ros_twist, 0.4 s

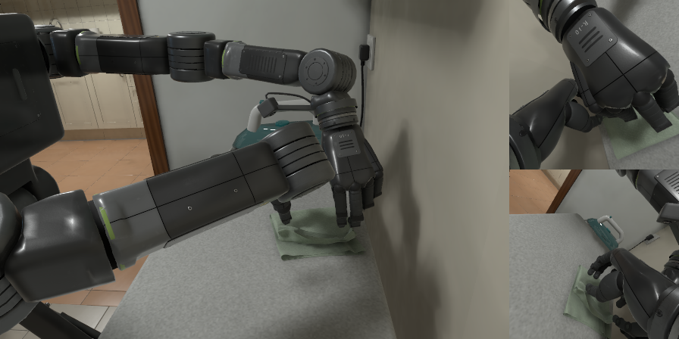R 533 -3 936, 6 31 -95, -22 93 29, 17, tips 15 31 124, 24 63 125, 6 63 125, -10 40 66, -21 39 60. L 631 -13 938, 9 18 -98, -20 97 16, 16, tips 15 -31 124, 24 -62 125, 6 -62 125, -10 -40 66, -22 -40 58. Camera 575 -520 1254, -15 90 -42, 99 13 -7

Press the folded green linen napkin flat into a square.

right_twist: {linear: {x: -0.009, y: 0.052, z: 0.002}, angular: {x: -0.31, y: 0.04, z: -0.05}}
right_gripper: {position: 0.017}
right_thumb: {thumb_x: 0.000, thumb_y: 0.000, thumb_z: 0.000}
right_index: {index_x: 0.000, index_y: 0.000, index_z: 0.000}
right_middle: {middle_x: 0.000, middle_y: 0.000, middle_z: 0.000}
right_ring: {ring_x: 0.000, ring_y: 0.000, ring_z: 0.000}
right_little: {little_x: 0.000, little_y: 0.000, little_z: 0.000}
left_twist: {linear: {x: -0.010, y: 0.066, z: 0.004}, angular: {x: -0.24, y: 0.06, z: -0.03}}
left_gripper: {position: 0.016}
left_thumb: {thumb_x: 0.000, thumb_y: 0.000, thumb_z: 0.000}
left_index: {index_x: 0.000, index_y: 0.000, index_z: 0.000}
left_middle: {middle_x: 0.000, middle_y: 0.000, middle_z: 0.000}
left_ring: {ring_x: 0.000, ring_y: 0.000, ring_z: 0.000}
left_little: {little_x: 0.002, little_y: 0.003, little_z: 0.003}
